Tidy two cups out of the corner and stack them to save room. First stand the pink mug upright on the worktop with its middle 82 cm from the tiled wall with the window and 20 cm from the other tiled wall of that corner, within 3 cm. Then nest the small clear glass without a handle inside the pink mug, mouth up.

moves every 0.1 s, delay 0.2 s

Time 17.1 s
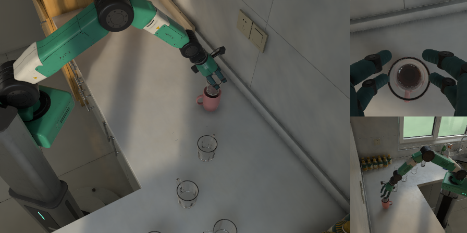C553 R539753488549585517532500405038t518471646i518525645m482536646r482464646e454650459

R499520500500500501500
R500515500
R500511500
R501508500
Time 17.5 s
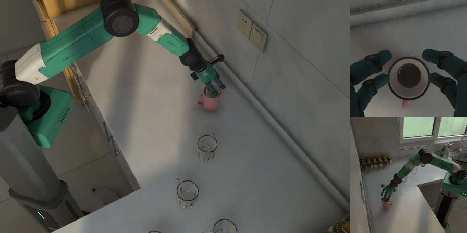C553 R539762488549586517532501405038t518471646i518525645m482536646r482464646e457655460

R500505500
hold
hold
hold
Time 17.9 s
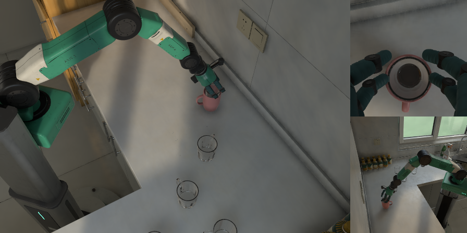C553 R539766488548586517532501405038t518471646i518525645m482536646r482464646e458658461

hold
hold
R500498499t500494501i500506502m500497500r500503500
R500493499t500484501i500518502m500508500r500492500
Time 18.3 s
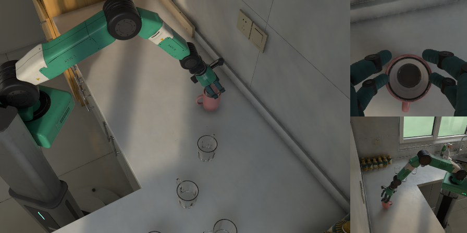C553 R539766488549586517532501405038t518471646i518525645m482536646r482464646e458658461

R499487499499501500500t500478500i500526501m500516500r500485500
R496478498t500482500i500521500m500517500r500484500
R493472497m500511500r500490500
R485464495t500497500m500504500
